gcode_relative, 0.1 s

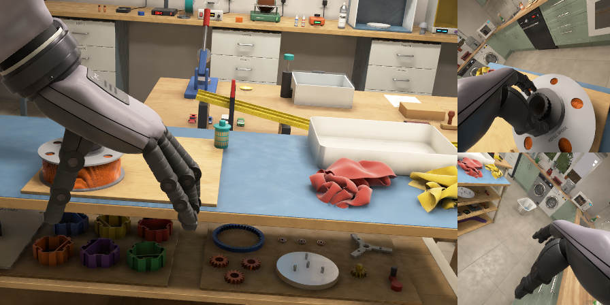R 487 -386 321, 0 0 -100, 100 0 0, 96, tips 15 -12 123, 26 105 124, 5 106 125, -16 106 122, -40 102 103. L 441 441 112, -2 1 -100, -67 74 3, 69, tips 15 -4 124, 24 -88 125, 5 -88 126, -11 -41 64, -27 -37 58. Base. Camera 462 -867 557, 24 91 -35, 97 -23 6

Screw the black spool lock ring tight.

T2 G91 G1 X0.0 Y0.0 Z0.0 A0.0 B0.0 C11.6 S68.1
